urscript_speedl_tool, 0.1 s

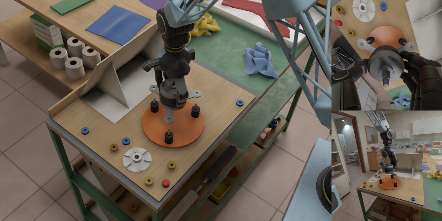R 25 921 858, 0 100 0, -34 0 94, 85, tips 0 -57 176, 30 43 178, 0 51 178, -30 41 178. Camera 1102, 0 77 64, 100 0 0

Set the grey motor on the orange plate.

speedl(in_tool([0.000, 0.000, 0.000, 0.00, 0.00, 0.00]), a=5)
rq_move(137)
set_thumb([0.000, 0.000, 0.000])
set_index([0.000, 0.000, 0.000])
set_middle([0.000, 0.000, 0.000])
set_ring([0.000, 0.000, 0.000])
